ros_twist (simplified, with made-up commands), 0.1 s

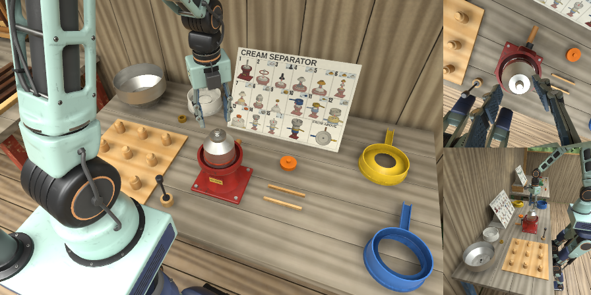R 424 -53 265, 1 0 -100, 63 -78 0, 60. Base. Camera -133 -340 815, 61 30 -73, 37 -92 -7

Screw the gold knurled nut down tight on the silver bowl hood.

twist: {linear: {x: 0.108, y: 0.143, z: -0.084}, angular: {x: 0.00, y: 0.02, z: -0.05}}
gripper: {position: 0.060}
cmd_vel: {linear: {x: 0.000, y: 0.000}, angular: {z: 0.00}}
